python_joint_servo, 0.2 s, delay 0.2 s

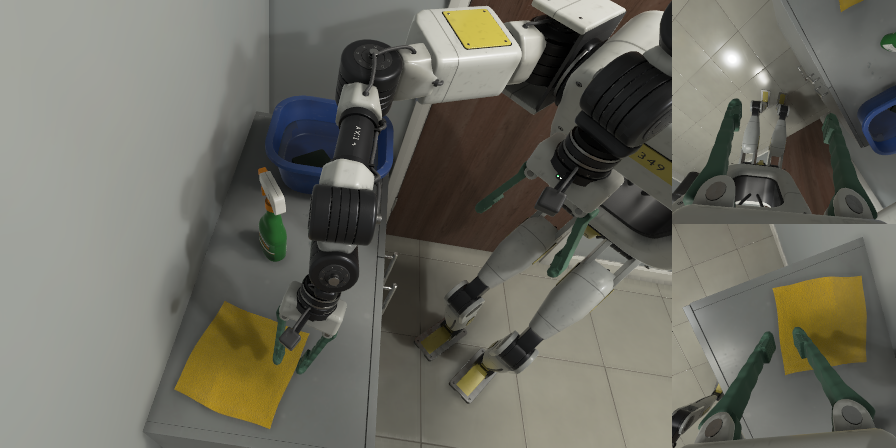R joints 119 22 -94 71 -67 -11 103, 757 -174 97, 34 10 -94, 54 -83 10, 28. L joints 160 -5 -91 93 -84 39 -171, 430 -57 373, 0 0 -100, 0 -100 0, 124. Torso joints 408. Camera 925 15 861, -45 -40 -80, -78 62 12
right.servo_j([2.071, 0.382, -1.646, 1.239, -1.169, -0.188, 1.806])
right.gripper.move(0.028)
left.servo_j([2.790, -0.081, -1.580, 1.616, -1.459, 0.678, -2.979])
left.gripper.move(0.124)
torso.move(0.408)

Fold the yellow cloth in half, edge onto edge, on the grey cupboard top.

right.servo_j([2.007, 0.405, -1.652, 1.253, -1.083, -0.242, 1.783])
left.servo_j([2.790, -0.082, -1.581, 1.614, -1.459, 0.678, -2.980])
